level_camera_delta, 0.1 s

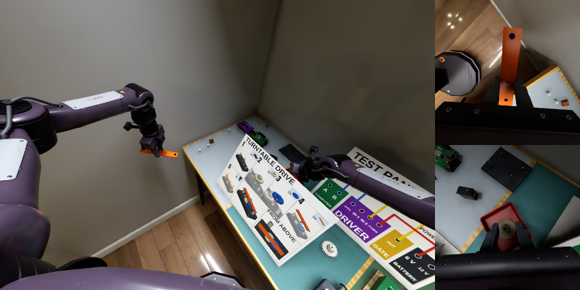R 373 687 442, 14 86 50, 96 0 -27, 31. L -262 596 489, 0 100 0, 21 0 98, 25. Base. Camera 779, 0 75 66, 100 0 0

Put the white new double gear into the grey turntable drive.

R524460477500501500500 L500500500500500500475 B500500500
